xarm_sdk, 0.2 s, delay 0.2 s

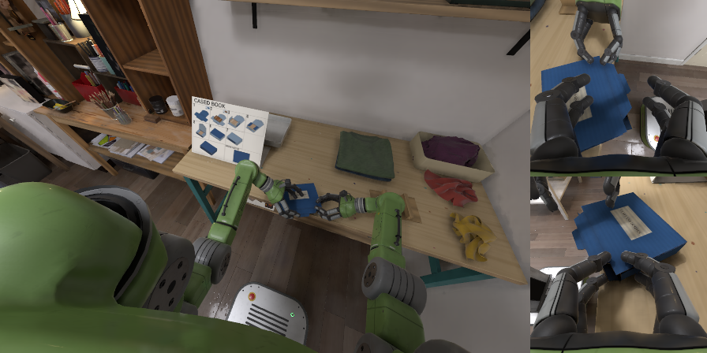R 535 -74 34, 0 82 -57, 100 0 0, 13, tips 19 -17 146, 18 11 145, -18 33 146, -18 -22 146. L 475 26 85, 6 -79 -61, -100 -8 2, 80, tips 18 48 147, 18 -48 147, -18 -48 147, -18 47 147. Base. Camera 103 25 736, 57 21 -79, 34 -94 0
right.set_servo_cartesian([535.0, -73.8, 34.3, 179.6, -55.1, 90.5])
right.set_gripper_position(85)
right.move_thumb(18.6, -17.5, 146.1)
right.move_index(18.4, 11.0, 145.4)
right.move_middle(-18.4, 33.1, 146.2)
right.move_ring(-18.4, -22.2, 146.0)
left.set_servo_cartesian([475.5, 26.1, 84.5, 178.6, -52.1, -84.1])
left.set_gripper_position(541)
left.move_thumb(18.4, 48.3, 146.5)
left.move_index(18.4, -47.9, 146.6)
left.move_middle(-18.4, -47.7, 146.6)
left.move_ring(-18.4, 47.3, 146.8)
base.move(0.0, 0.0, 0.0)

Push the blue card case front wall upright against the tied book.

right.set_servo_cartesian([535.2, -73.5, 34.1, 179.6, -55.1, 90.5])
right.set_gripper_position(87)
right.move_thumb(18.6, -17.4, 146.1)
right.move_index(18.4, 11.4, 145.9)
right.move_middle(-18.4, 33.3, 146.2)
right.move_ring(-18.4, -21.7, 146.4)
left.set_servo_cartesian([462.4, 24.6, 66.3, 207.6, -48.2, -123.7])
left.set_gripper_position(544)
left.move_thumb(18.4, 47.6, 146.6)
left.move_index(18.4, -48.3, 146.6)
left.move_middle(-18.4, -48.3, 146.5)
left.move_ring(-18.4, 47.6, 146.8)
